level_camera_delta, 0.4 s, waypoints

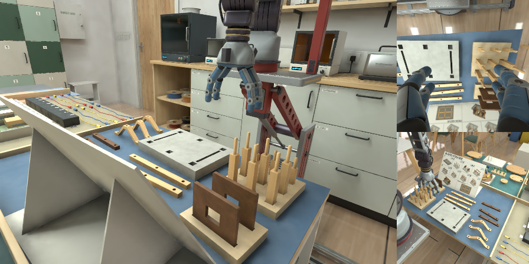R 96 144 613, 0 100 0, 74 0 -67, 119, tips 18 -67 147, 18 67 147, -18 67 147, -18 -67 147. Base. Camera 356, 1 36 93, 100 -3 0

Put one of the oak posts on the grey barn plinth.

R530516466500502500473t500512500i500482500m500482500r500518500
